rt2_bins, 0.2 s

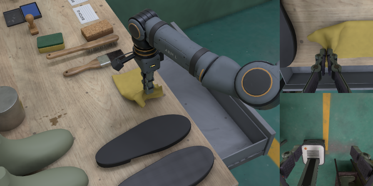R 641 -216 1015, 0 0 -100, 0 -100 0, 106. L 457 579 960, 0 0 -100, 100 -1 0, 3. Camera -185 854 1694, 63 -24 -74, -41 -91 -6

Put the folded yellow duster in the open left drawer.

0 128 128 128 128 128 128 0 138 125 152 130 122 128 252
